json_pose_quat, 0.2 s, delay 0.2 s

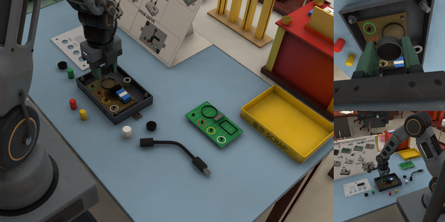R 399 201 70, 1 0 -100, 100 1 1, 38. Base. Camera 10 -482 787, 45 48 -75, 76 -65 4
{"arm": {"position": [0.399, 0.201, 0.070], "rotation": [0.002, 0.705, 0.709, 0.002], "gripper": 0.038}, "base": [0.000, 0.000, 0.000]}

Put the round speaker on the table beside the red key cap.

{"arm": {"position": [0.324, 0.229, 0.081], "rotation": [0.002, 0.705, 0.709, 0.001], "gripper": 0.029}}
